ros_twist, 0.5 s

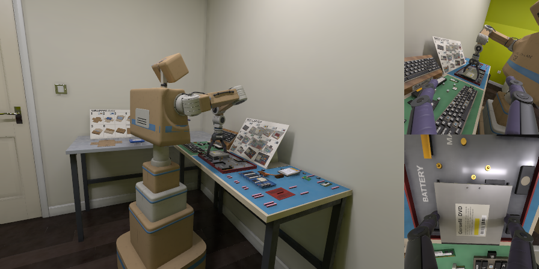R 354 -150 35, 0 1 -100, -97 26 0, 119, tips 0 -68 147, 0 68 147. L 369 296 236, 5 -100 -7, -95 -7 30, 126, tips 0 75 146, 0 -74 147. Base. Camera -542 -1026 400, 64 74 -19, 76 -65 4

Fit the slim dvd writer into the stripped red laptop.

right_twist: {linear: {x: 0.000, y: 0.001, z: -0.005}, angular: {x: 0.00, y: 0.00, z: 0.00}}
right_gripper: {position: 0.104}
right_thumb: {thumb_x: 0.000, thumb_y: 0.000, thumb_z: 0.000}
right_index: {index_x: 0.000, index_y: 0.000, index_z: 0.000}
left_twist: {linear: {x: 0.000, y: 0.000, z: 0.000}, angular: {x: 0.00, y: 0.00, z: 0.00}}
left_gripper: {position: 0.126}
left_thumb: {thumb_x: 0.000, thumb_y: 0.000, thumb_z: 0.000}
left_index: {index_x: 0.000, index_y: 0.000, index_z: 0.000}
cmd_vel: {linear: {x: 0.000, y: 0.000}, angular: {z: 0.000}}
